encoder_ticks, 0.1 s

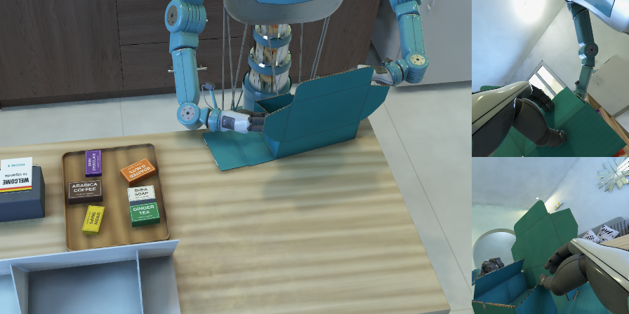R joints 31 17 -24 36 137 -72 -60, 489 -118 874, -14 97 -18, 90 20 40, 15, tips 19 37 122, 21 66 125, 5 67 125. L joints 18 25 -22 77 118 -65 -97, 437 94 896, 15 -74 -65, -13 64 -76, 52, tips 15 -13 125, 21 -81 126, 4 -80 125. Torso joints 368. Base. Camera 1846 -529 2222, -67 16 -73, 18 98 5
2404,2236,1780,2456,3607,1231,1361,15,19,37,122,21,66,125,5,67,125,2256,2334,1801,2928,3389,1312,948,52,15,-13,125,21,-81,126,4,-80,125,368,0,0,2048

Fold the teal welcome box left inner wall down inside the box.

2407,2235,1777,2443,3603,1228,1361,24,15,27,124,21,66,125,4,67,125,2276,2356,1752,2974,3307,1374,1036,53,15,-13,125,21,-81,126,4,-81,126,368,0,0,2048
